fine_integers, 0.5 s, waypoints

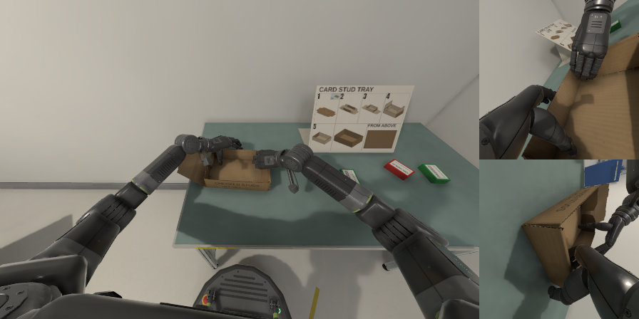R 563 -59 28, 68 -12 -73, -4 98 -20, 44, tips 15 19 125, 21 78 125, 4 77 125, -12 77 122, -28 79 110. L 586 108 34, 22 -26 -94, -61 72 -34, 96, tips 16 11 122, 21 -107 123, 4 -106 125, -13 -107 121, -28 -104 102. Base. Head 6 46. Camera 93 9 571, 66 8 -75, 11 -99 -1
56334,-5888,2781,-1410,23909,-2253,4386,1514,1856,12451,2121,7774,12512,404,7709,12493,-1229,7675,12166,-2781,7873,10957,58650,10822,3383,-10270,28015,-4924,9600,1552,1135,12179,2103,-10743,12348,395,-10617,12503,-1259,-10675,12142,-2758,-10389,10246,0,0,0,1098,7976

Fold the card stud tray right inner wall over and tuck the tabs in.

56411,-5908,2665,-1416,23923,-2277,568,1976,5386,11830,2210,6500,12396,447,5831,12006,-1276,5482,11602,-2774,7917,10954,58474,10795,2043,-10064,27952,-5253,9600,1361,779,12278,2199,-11056,12123,380,-10569,12511,-1256,-10692,12138,-2751,-10408,10242,-5,-2,1,1095,7976
